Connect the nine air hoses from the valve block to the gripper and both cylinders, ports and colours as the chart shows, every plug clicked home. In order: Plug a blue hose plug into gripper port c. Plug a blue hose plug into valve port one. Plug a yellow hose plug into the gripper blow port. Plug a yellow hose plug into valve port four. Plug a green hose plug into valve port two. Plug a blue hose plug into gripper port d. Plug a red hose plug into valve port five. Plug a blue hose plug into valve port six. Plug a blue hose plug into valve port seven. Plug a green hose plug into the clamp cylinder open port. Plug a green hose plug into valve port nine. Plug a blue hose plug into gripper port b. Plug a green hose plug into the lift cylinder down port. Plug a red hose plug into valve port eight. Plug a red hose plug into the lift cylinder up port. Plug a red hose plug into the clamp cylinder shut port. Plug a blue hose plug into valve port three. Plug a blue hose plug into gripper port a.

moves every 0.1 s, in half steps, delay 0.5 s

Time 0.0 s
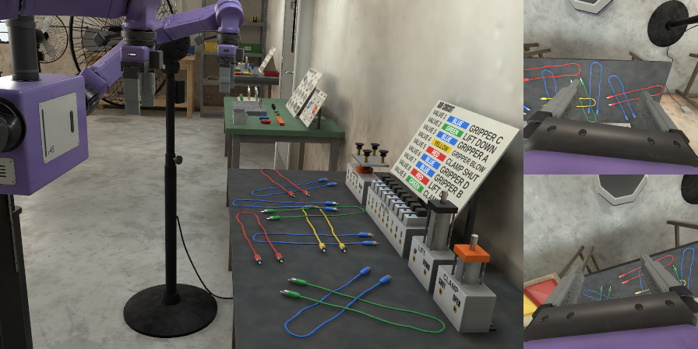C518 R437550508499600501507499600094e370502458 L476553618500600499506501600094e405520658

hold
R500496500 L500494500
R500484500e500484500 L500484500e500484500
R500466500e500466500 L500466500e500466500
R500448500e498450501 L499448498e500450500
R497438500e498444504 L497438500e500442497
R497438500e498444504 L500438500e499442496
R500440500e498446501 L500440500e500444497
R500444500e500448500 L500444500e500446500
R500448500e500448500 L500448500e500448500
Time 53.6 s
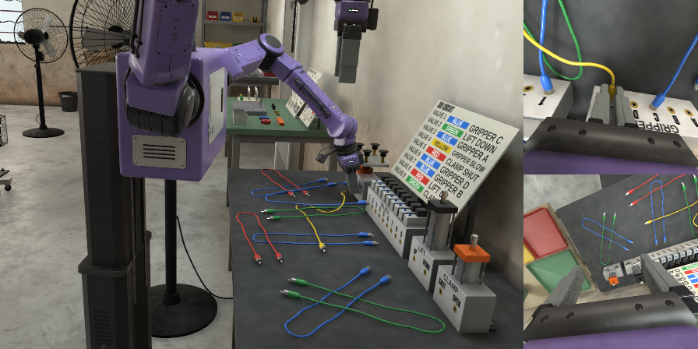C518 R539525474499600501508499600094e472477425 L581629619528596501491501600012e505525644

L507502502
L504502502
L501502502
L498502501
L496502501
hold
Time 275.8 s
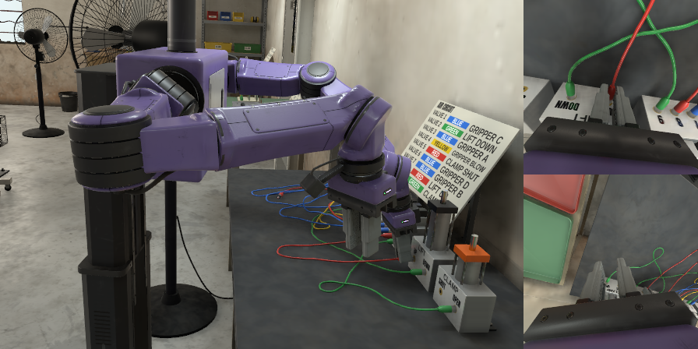C518 R544586425514598513436499577023e458540388 L589629503527596501492502600012e539538568

hold
hold
L510502503
L507502502
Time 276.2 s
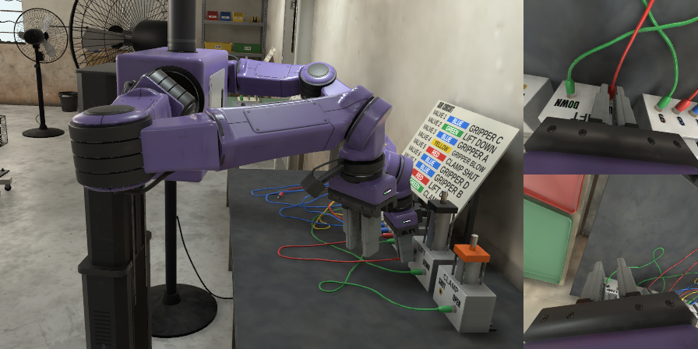C518 R544586425514598513436499577023e459540388 L590629503527596501491502600012e539539568

L504502502
L501502502
L498502501
L496502501
hold
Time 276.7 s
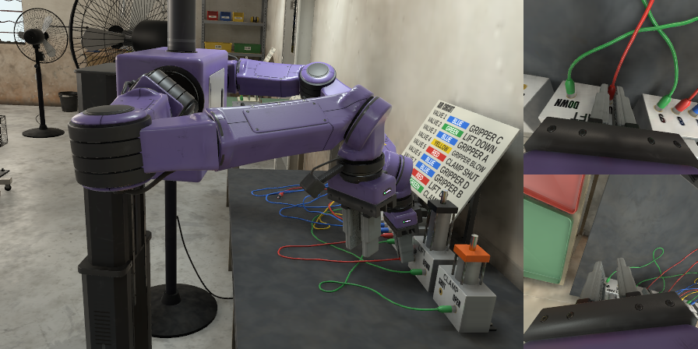C518 R544586425514598513436499577023e458540388 L590629503527596501492502600012e539539568

hold
hold
hold
hold
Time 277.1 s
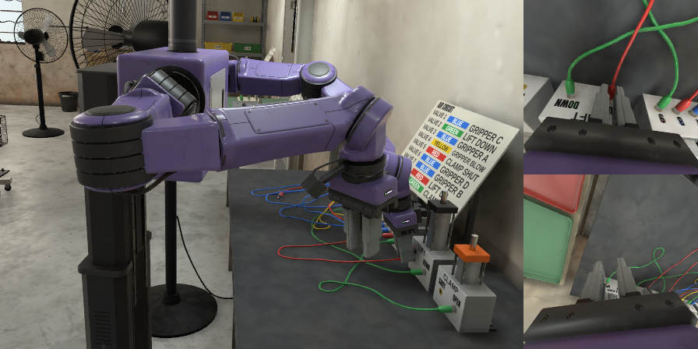C518 R545587425514598513436499577023e458540388 L590629503528596501492502600012e539538568

L496500501501500502515
L497500500501500502511
hold
L500498500
L497488500
L491472502
L478454507500504500500e503464528
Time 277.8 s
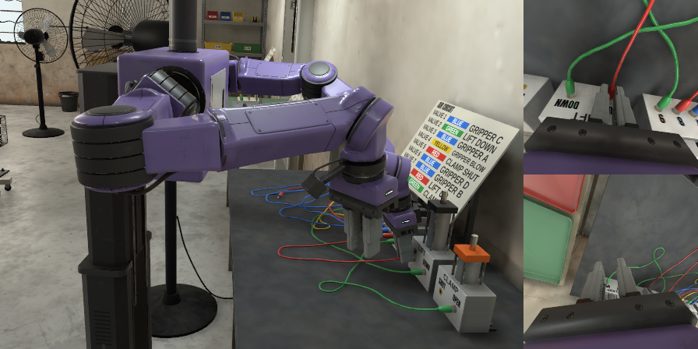C518 R545587425514598513436499577023e458540388 L590629503529596501492502600024e539538568

L462442516500510500500
L448438524500516500500
L440440533500520500500
L440452547501524502500e493448575
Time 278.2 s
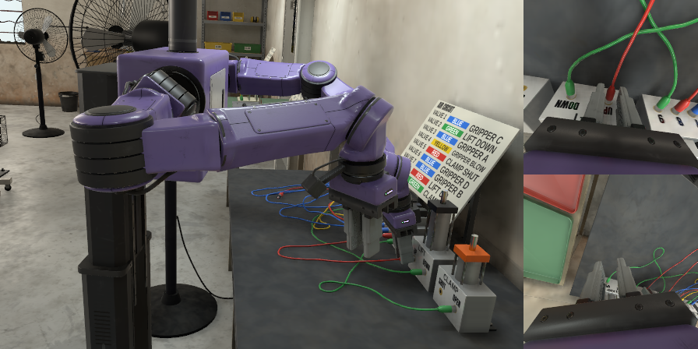C518 R545587425514598513436499577023e458540388 L590629503528596501492501600023e539537568

L448464561501526502500
L460480577501528502500
L470490587501528502500
L473498595501530502500e480492607
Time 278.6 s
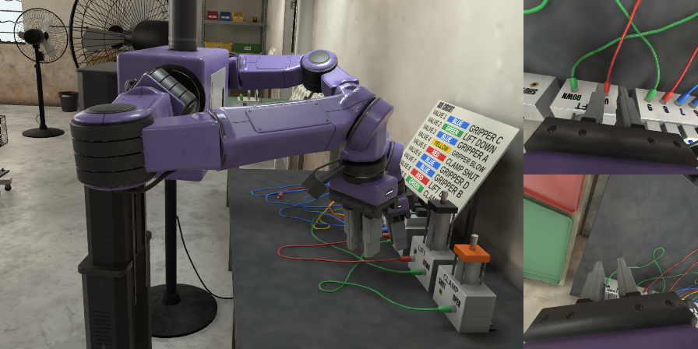C518 R545587425513598513436499577023e458539388 L584620505529596500496501600023e539529574

L475500596501530502500
L475500596501530502500
L475500596501530502500e460506607
L473500595501530502500
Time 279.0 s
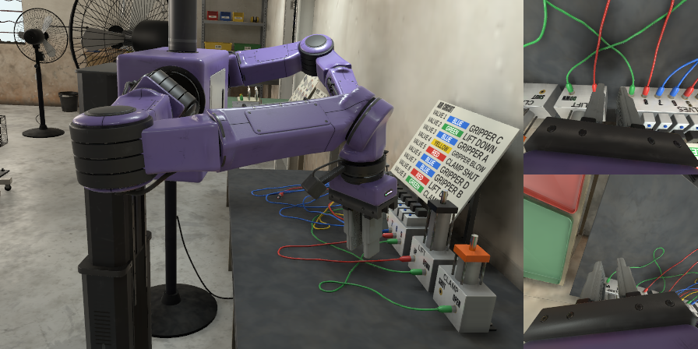C518 R545587425514598513436499577023e458540388 L575613514528596496511501599023e538521588

L475498596500530500500
L475498596500528500500
L476498598500530500500e430522597
L473500595501532502500
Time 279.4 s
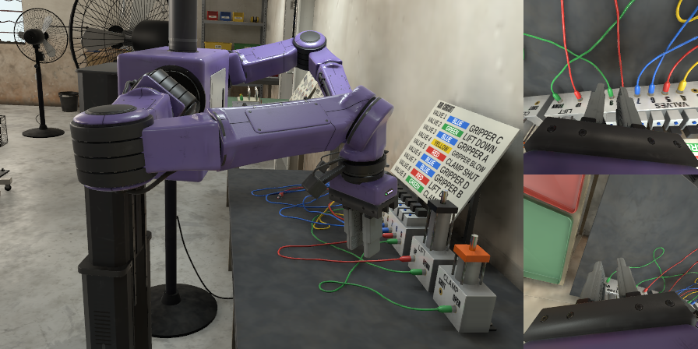C518 R545587425514598513436499577023e458539388 L571612531527596491528501596023e534520606

L473504595501534502500
L469506593501536502500
L468506594501536502500
L464506592501538502500
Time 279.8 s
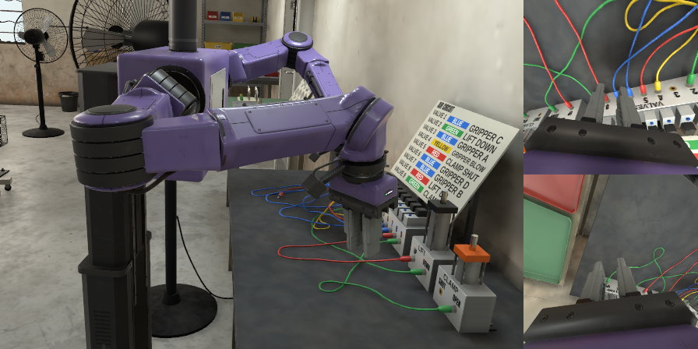C518 R545587425514598513436499577023e458539388 L567612547525596486545501589023e525521624

L464506592500538500500
L464508592500538500500
L467508592500538500500
L467510592503538500500
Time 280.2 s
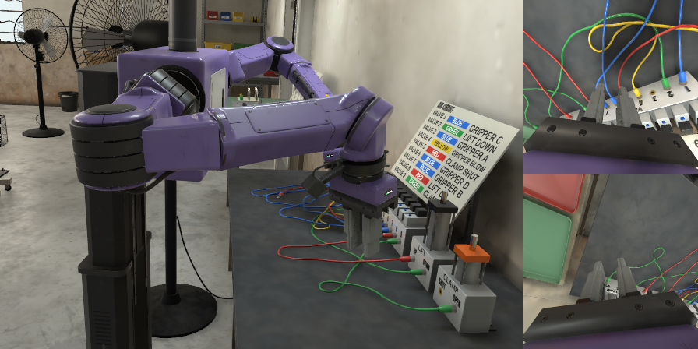C518 R545587425514598513436499577023e458539388 L563612562522596482560501580023e511526640

L467510592503540500500
L464510592501540502500
L463510590501538502500
L456512588501538502500e419540498
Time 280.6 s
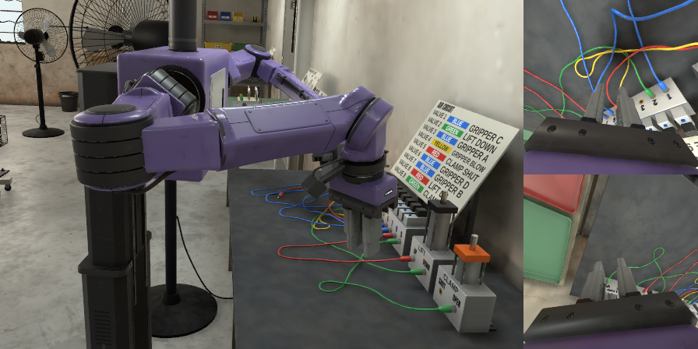C518 R545587425514598513436499577023e458539388 L556613580517596477578501562023e493534651

L449516583503536500500
L439520578501536502500
L432522573501534502500
L431520569501534502500
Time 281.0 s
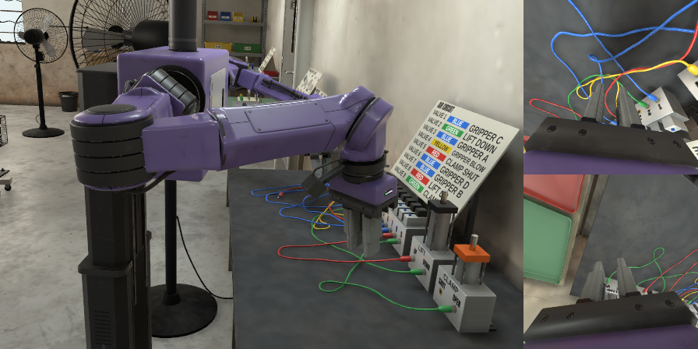C518 R545587425514598513436499577023e458539388 L551615593512596474589501545023e475544655

L435520563501532502500
L448516551501526502500
L462512539501518502500
L480506523501510502500
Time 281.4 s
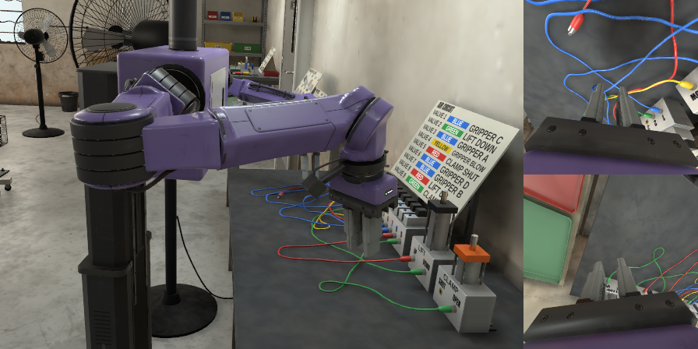C518 R545587425513598513436499577023e458539388 L541617610505596472598501522023e461551655

L491504512
hold
hold
hold
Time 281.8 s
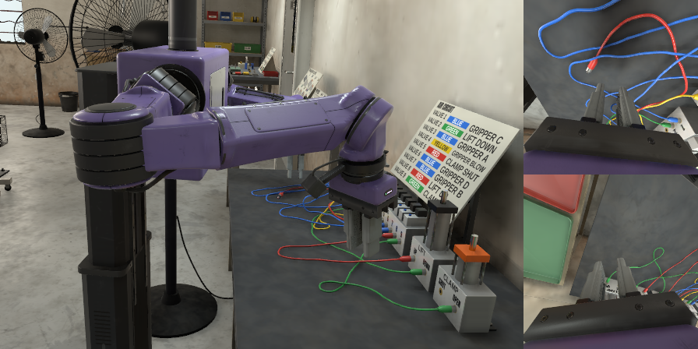C518 R545587425514598513436499577023e458539388 L530620620500596471600501503023e449556651

L495502496500504500500
L490504490500510500500
L480508483500520500500
L474512479500526500500
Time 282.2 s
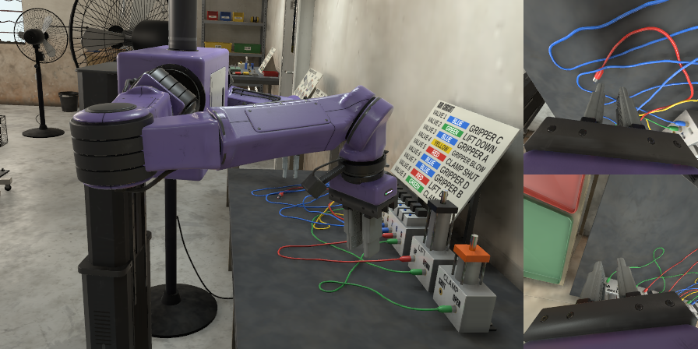C518 R545587425514598513436499577023e458539388 L528621624498596472600501498023e446556651

L471514474500532500500
L470518473500534500500
L471520472500532500500
L472522473500526500500e499508498
L480524477500518500500
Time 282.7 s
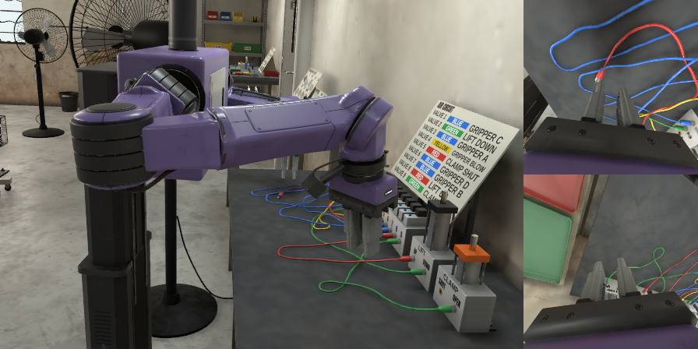C518 R545587425514598513436499577023e458539388 L527622623497596472600501495023e446556651

L487524482
L493516490
L498508497
hold
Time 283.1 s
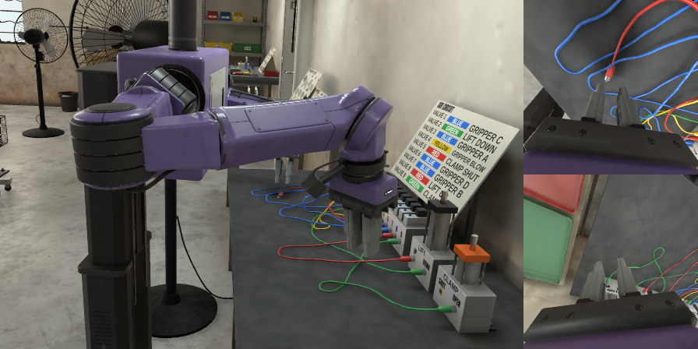C518 R545587425514598513436499577023e458539388 L521625618491596473597501474023e445556650

hold
hold
L500502500
L500506500498502501500
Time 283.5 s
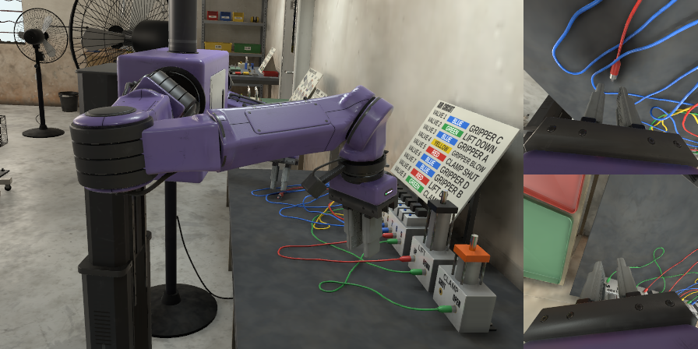C518 R545587425514598513436499577023e459540388 L518629615489596474594501467023e445558650

L502512499
L502514499
L502514499500502500500
L500512500
L500512500
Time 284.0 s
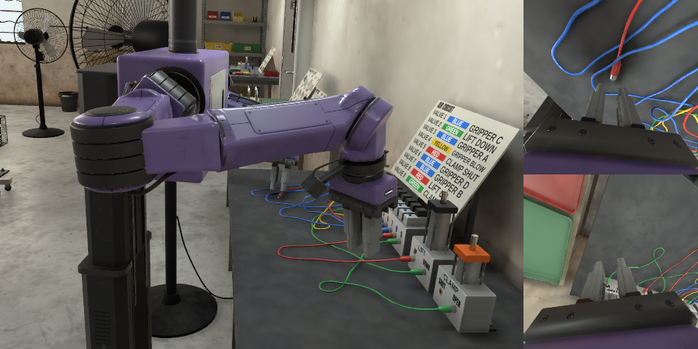C518 R545587425514598513436499577023e459540388 L518629615489596474594501467023e445558650

L500514500
L500514500
L500514500
L500512500
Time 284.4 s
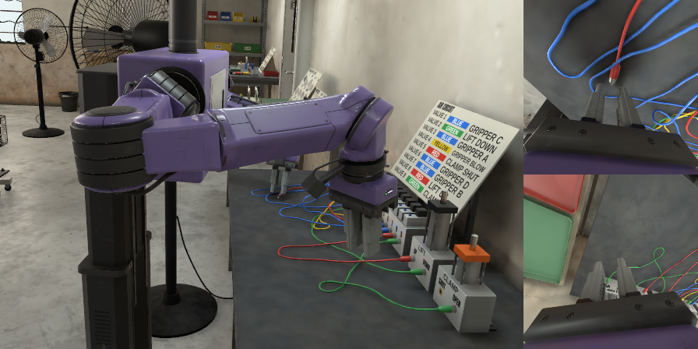C518 R545587425514598513436499577023e459540388 L519632614488596473594502465023e447558651

L500510500
hold
L500506500
hold
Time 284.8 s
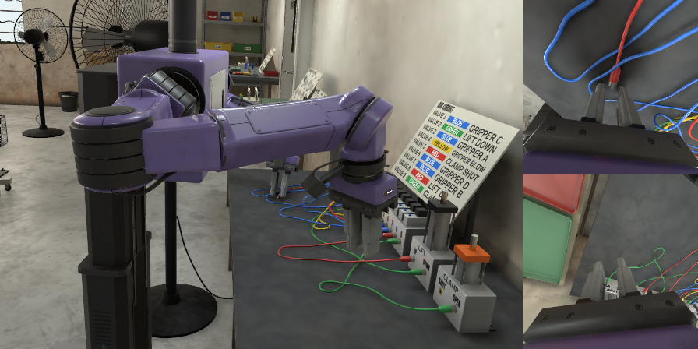C518 R545587425514598513436499577023e459540388 L518634614488596474594502465023e447558651

hold
hold
L501500502
L502500506
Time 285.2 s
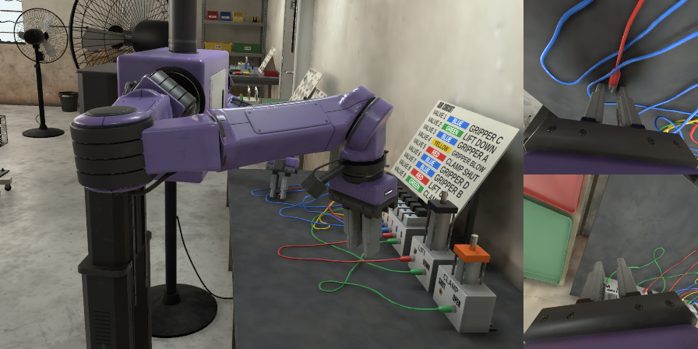C518 R545587425514598513436499577023e459540388 L519636614488596474594502465023e448558651

L504500509e500506497
L504500512
L505500514
L504500515
L504500515
L505500514
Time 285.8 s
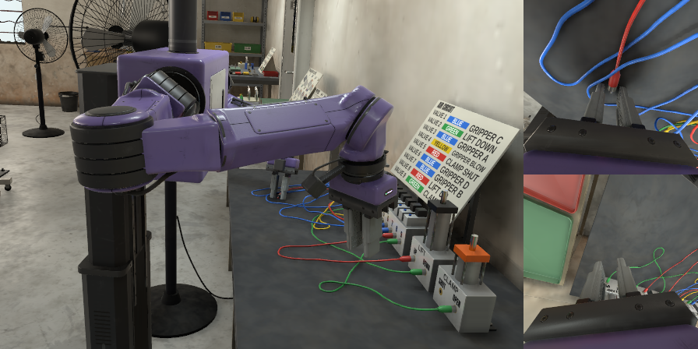C518 R545587425514598513436499577023e459540388 L519636615488596474594502465023e448558651

L505500514
L505500514
L505500514
L505500514
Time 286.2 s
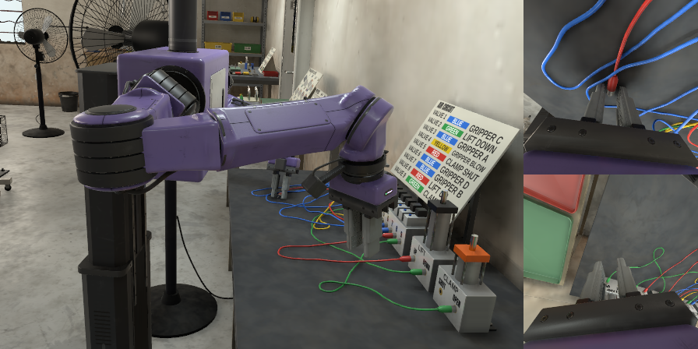C518 R545587425514598513436499577023e458539388 L520636617489596473594502465023e448559651

L505500514
hold
hold
hold
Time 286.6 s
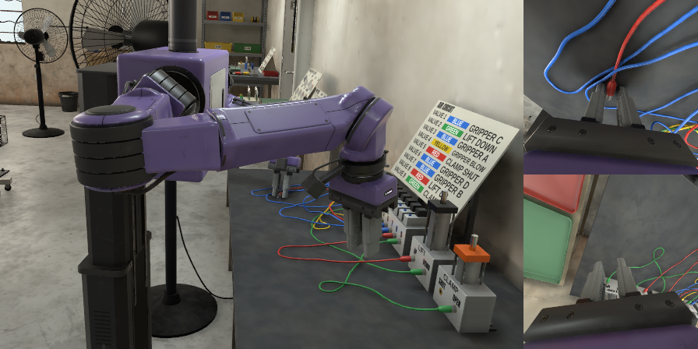C518 R545587425514598513436499577023e458539388 L520636619488596474594502465023e448558651

hold
L500500503500500500477
hold
hold
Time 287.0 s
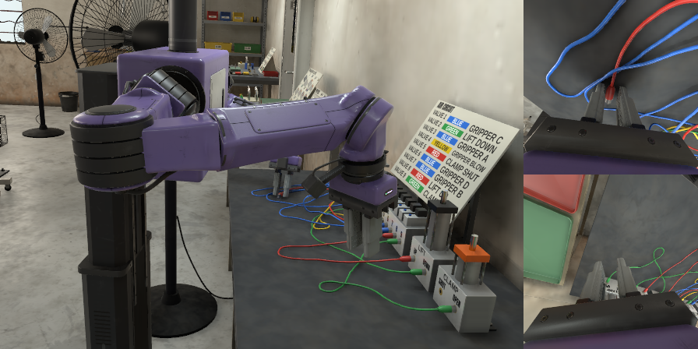C518 R545587425514598513436499577023e458539388 L521636621488596474594502465023e449558651

hold
hold
hold
hold
L499498498
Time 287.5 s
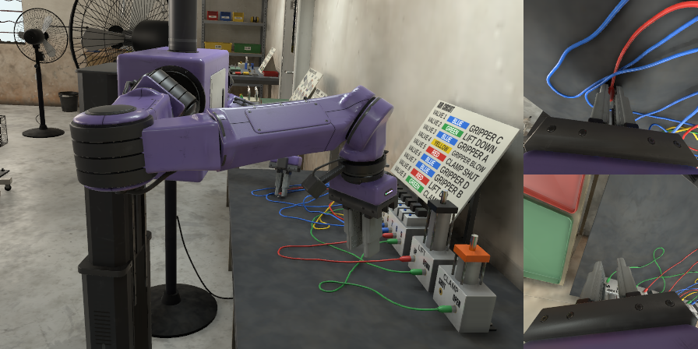C518 R545587425514598513436499577023e458539388 L521636622489596474594502465011e449558651

L499492498
L498488497
L498486494
L498488491500498500500
L500488490
L500490490500496500500
L501488492
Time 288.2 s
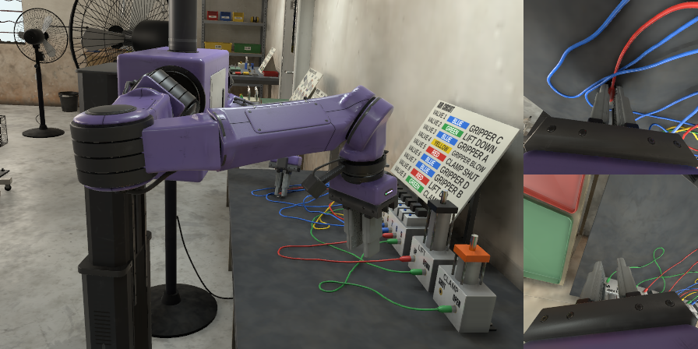C518 R545587425514598513436499577023e458539388 L521636622489596474594502465012e449558651

L501488492
L502488489500498500500
L502490489500496500500
L502492489
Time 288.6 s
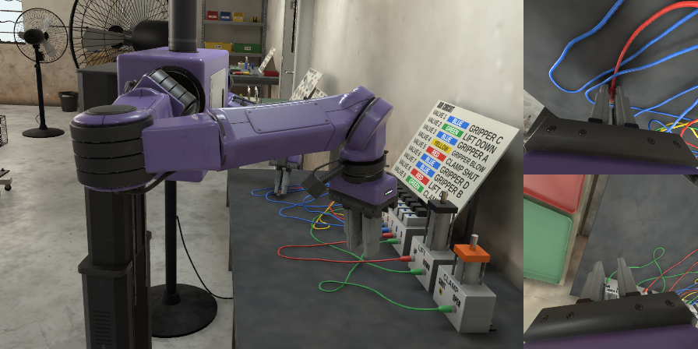C518 R545587425514598513436499577023e458539388 L521634621489596474594501466012e448558651

L502492489500494500500
L502490489
L502490489500494500500
L502490489
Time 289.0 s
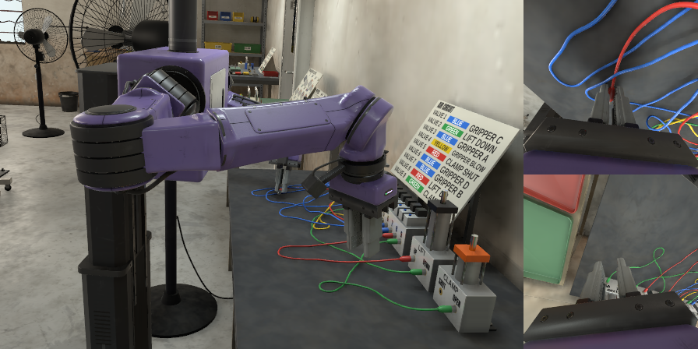C518 R545587425514598513436499577023e458539388 L521632619489596473594501467012e448557651

L502492489500496500500
L503492488500496500500e502504499
L503492488500494500500
L503492488
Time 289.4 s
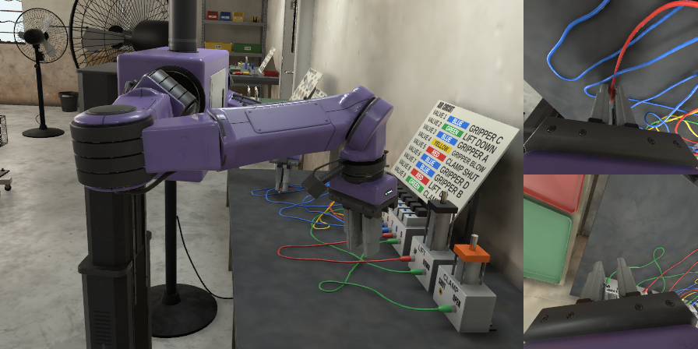C518 R545587425514598513436499577023e458539388 L521630617490596473595502470012e448557651

L502492489498494501500
L502492489
L502492489500494500500
L502492486
